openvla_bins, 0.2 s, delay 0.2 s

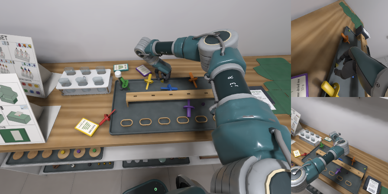R 98 -108 746, 0 65 76, 100 2 -2, 14, tips 15 26 124, 15 67 125, 6 44 74, -10 40 66, -22 39 59. Base. Head -21 53. Camera 1442, 0 -60 -80

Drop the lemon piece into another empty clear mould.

128 130 130 128 128 128 38 128 128 128 128 128 128 128 128 128 128 128 128 128 128 128 128 128 128 128 128
